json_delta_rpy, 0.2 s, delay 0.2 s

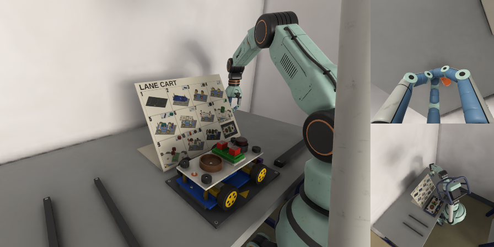R 488 -320 45, -1 0 -100, 93 36 0, 0, tips 0 2 143, 8 5 139, -4 9 146. Base. Camera -90 510 360, 71 -60 -37, -65 -76 0

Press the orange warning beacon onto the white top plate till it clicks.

{"arm": {"position": {"x": -19.3, "y": 22.7, "z": 48.5}, "rotation": {"roll": -0.1, "pitch": -0.2, "yaw": 0.3}, "index": {"index_x": -3.9, "index_y": -2.2, "index_z": 0.3}}}
